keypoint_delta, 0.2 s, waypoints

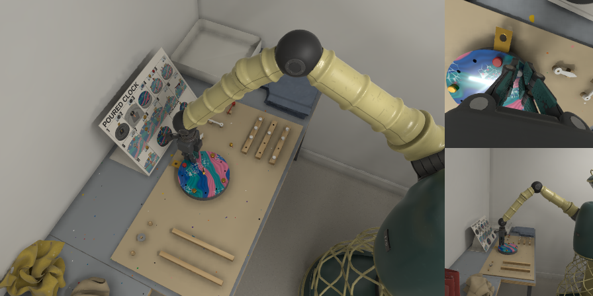R -137 1274 727, 1 100 1, 43 -1 90, 12. Base. Camera 1336, -1 86 51, 100 1 0

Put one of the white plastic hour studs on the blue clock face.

R500503501495501489504501508 B500500500
